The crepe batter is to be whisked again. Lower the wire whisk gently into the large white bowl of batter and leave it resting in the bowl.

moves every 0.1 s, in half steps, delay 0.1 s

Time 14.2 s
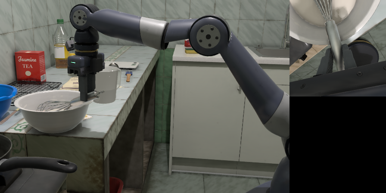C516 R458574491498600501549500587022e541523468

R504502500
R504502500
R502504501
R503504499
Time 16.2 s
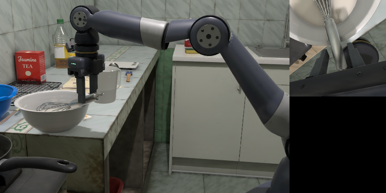C516 R459573491498600501549500587042e541523468

R512438493501500503540
R527428486504500506540
R538424481506500510540
R544434477506500512540
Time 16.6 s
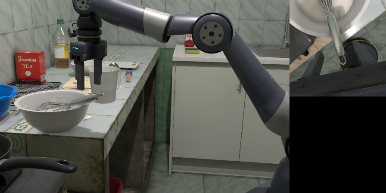C516 R462559488495600503549500587074e547517465

R544452479505500509500
R536466482
R524480487502500501500
R512492494
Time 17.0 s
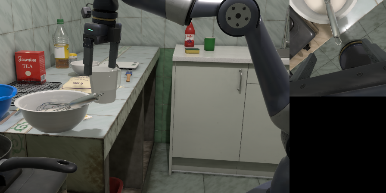C516 R470550484490599506549500587110e557510462

hold
hold
hold
hold
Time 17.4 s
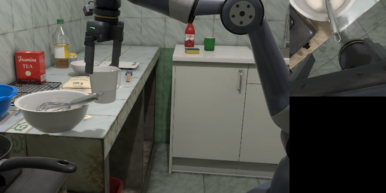C516 R471550484490599506549500587110e557510462

hold
hold
hold
hold
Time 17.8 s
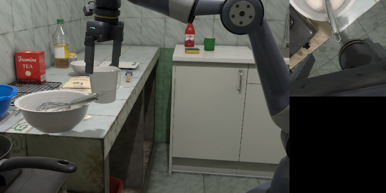C516 R471550484490599506549500587110e557510462

hold
hold
hold
hold
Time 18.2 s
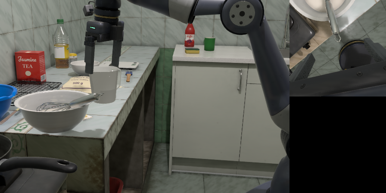C516 R471550484490599506549500587110e557510462

hold
hold
hold
hold
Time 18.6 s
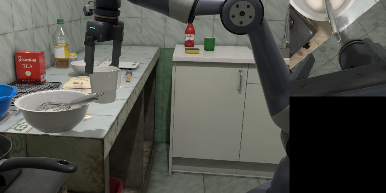C516 R471550484490599506549500587110e557510462

done
